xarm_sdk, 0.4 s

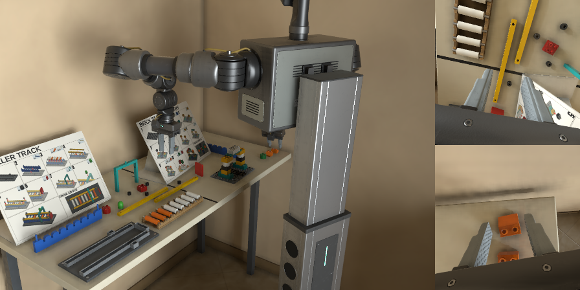R 594 -400 44, 25 -40 -88, -86 -52 0, 46. L 441 300 208, 0 0 -100, 92 39 0, 41. Base. Camera -1031 998 855, 79 -50 -36, -53 -85 2
right.set_servo_cartesian([593.6, -400.4, 44.5, -179.7, -28.1, -59.1])
right.set_gripper_position(359)
left.set_servo_cartesian([441.0, 300.1, 208.5, 179.8, -0.1, 112.8])
left.set_gripper_position(317)
base.move(0.0, 0.0, 0.0)

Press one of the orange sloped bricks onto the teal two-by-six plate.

right.set_servo_cartesian([593.8, -399.3, 19.5, -180.3, -28.3, -58.8])
left.set_servo_cartesian([440.8, 300.0, 208.6, 179.8, -0.1, 112.8])
